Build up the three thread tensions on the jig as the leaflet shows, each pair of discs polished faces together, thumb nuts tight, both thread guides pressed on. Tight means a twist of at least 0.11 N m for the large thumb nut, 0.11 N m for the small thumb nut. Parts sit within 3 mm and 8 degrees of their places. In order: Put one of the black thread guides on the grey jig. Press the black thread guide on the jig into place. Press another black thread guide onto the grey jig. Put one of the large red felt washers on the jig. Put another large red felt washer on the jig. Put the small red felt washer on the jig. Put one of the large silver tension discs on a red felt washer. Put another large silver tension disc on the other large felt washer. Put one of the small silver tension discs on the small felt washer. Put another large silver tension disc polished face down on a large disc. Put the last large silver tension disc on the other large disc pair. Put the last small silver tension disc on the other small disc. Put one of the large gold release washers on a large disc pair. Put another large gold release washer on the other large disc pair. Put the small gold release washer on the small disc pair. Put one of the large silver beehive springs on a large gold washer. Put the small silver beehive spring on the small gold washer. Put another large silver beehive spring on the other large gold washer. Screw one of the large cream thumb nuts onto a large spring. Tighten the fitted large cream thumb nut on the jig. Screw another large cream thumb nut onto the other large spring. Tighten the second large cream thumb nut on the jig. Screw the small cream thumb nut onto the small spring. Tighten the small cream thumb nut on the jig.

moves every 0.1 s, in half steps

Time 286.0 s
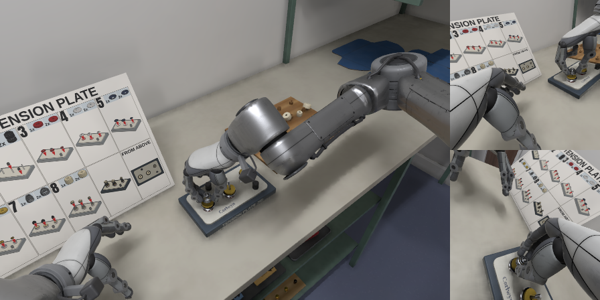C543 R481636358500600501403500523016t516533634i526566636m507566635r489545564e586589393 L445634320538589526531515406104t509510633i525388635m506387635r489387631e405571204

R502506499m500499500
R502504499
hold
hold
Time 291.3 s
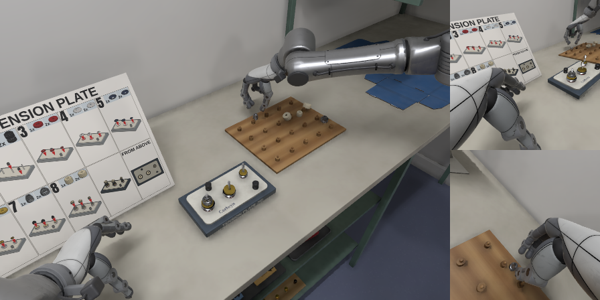C543 R515638447500600501419499559025t515530634i526571635m507571635r490543572e615574391 L445634320537589526531515406104t509510633i525388635m506387635r489387631e405572204

R500508498
R501506496
hold
hold
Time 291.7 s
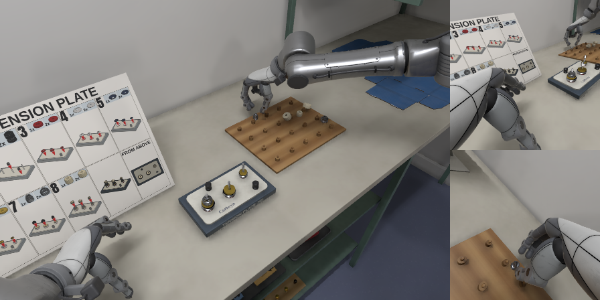C543 R515640447500600501419499559025t515530634i526571635m507571635r490543572e615575391 L446634320537589526531515406104t509510633i525388635m506387635r489387631e405572204

hold
R500498498
hold
R500504498
R500510498
R500518498
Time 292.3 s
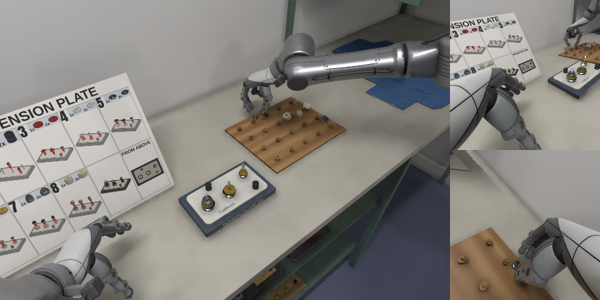C543 R515641447500600501419499559025t515530634i526571635m507571635r490543572e614576391 L446634320537589526531515406104t509510633i525388635m506387635r489387631e405572204

R500520498
R500522498
R500520498
R500514498
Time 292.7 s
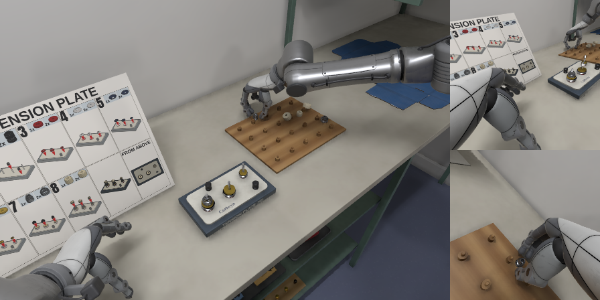C543 R515646447500600501419499559025t515530634i526571635m507571635r490543572e614579391 L446634320537589526531515406104t509510633i525388635m506387635r489387631e405572204

R499508498
R500504498
hold
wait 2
Rt500503500i500497500m500497500
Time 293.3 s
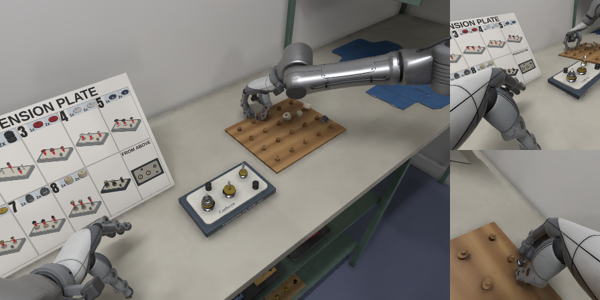C543 R515647447500600501419499559025t515530634i526571635m507571635r490543572e614580391 L446634320537589526531515406104t509510633i525388635m506387635r489387631e405572204

Rt501504500i500495500m500496500
Rm500496500
Rt501503500i500495500m500496500
Rt500503500i500495500m500496500
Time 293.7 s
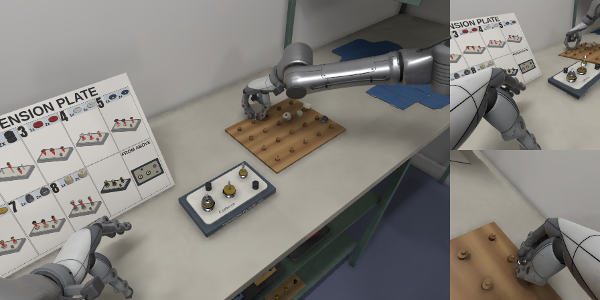C543 R515647447500600501419499559016t516534634i526565635m507566635r490543572e614580391 L446634320537589526531515406104t509510633i525388635m506387635r489387631e405572204

Ri500495500m500496500
Rt500503500i500495500m500496500
Rt501503500i500495500m500495500
Rt500499500i500494500m500500501
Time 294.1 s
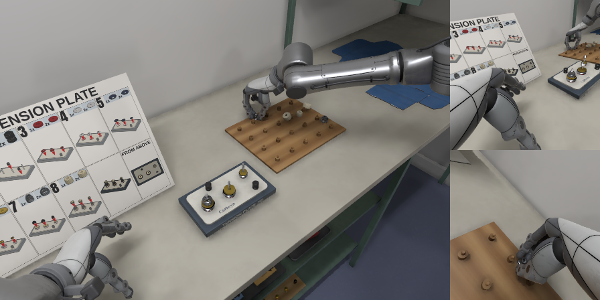C543 R515647447500600501419499559010t516535634i526561636m507563635r490543572e614580391 L446634320537589526531515406104t509510633i525388635m506387635r489387631e405572204

Rt500503499i499498499m500499499r500500499
Rt501506498m500499498r500500497
Ri499501499
Rt501506499i500498499m500498499r500500497
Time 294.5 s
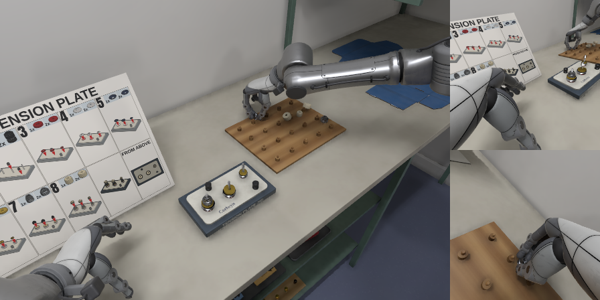C543 R515647447500600501419499559009t516536634i525561636m507563635r490543569e614580391 L446634320537589526531515406104t509510633i525388635m506387635r489387631e405572204

Rm500497500r500500497
Rt500504500i500496499
Rt500504499r500501498
hold
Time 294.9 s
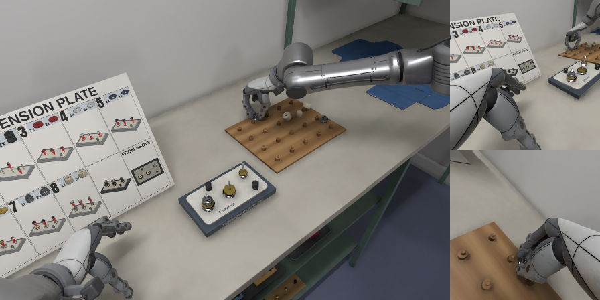C543 R515647447500600501419499559009t516536634i526560635m507563636r490544566e614580391 L446634320537589526531515406104t509510633i525388635m506387635r489387631e405572204

R501496496
R501492496
R500488498t500505499r500500499
R499484498t500506499
